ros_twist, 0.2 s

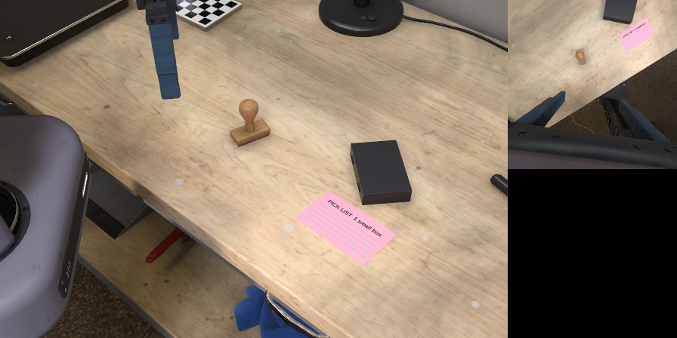R 240 327 214, 0 0 -100, 6 -100 0, 124. Camera 349 -439 759, 0 71 -71, 100 -4 -4

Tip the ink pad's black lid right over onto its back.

twist: {linear: {x: 0.198, y: -0.024, z: -0.051}, angular: {x: -0.03, y: -0.03, z: 0.94}}
gripper: {position: 0.123}
